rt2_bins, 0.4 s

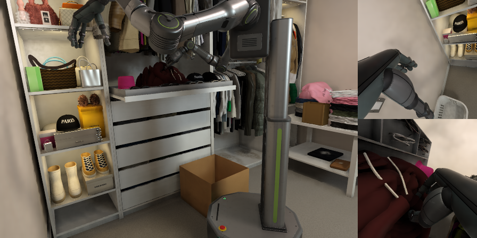R 652 -431 1241, 75 -30 -59, 24 95 -19, 21, tips 18 28 148, 18 81 149, 8 53 74, -12 50 67, -26 49 61. L 690 495 1342, 0 0 -100, -100 0 0, 114, tips 18 13 147, 25 -124 148, 5 -124 149, -15 -125 145, -33 -123 122. Camera 117 1344 1222, 24 -94 -22, -97 -24 -5

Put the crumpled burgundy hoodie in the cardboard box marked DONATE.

0 119 141 162 136 128 133 243 129 142 122 131 115 122 128 128 128 128 128 128 127 129 128 127 128 128 128 128 128 0 128 128 128 128 128 128 128 128 128 128 128 128 128 128 128
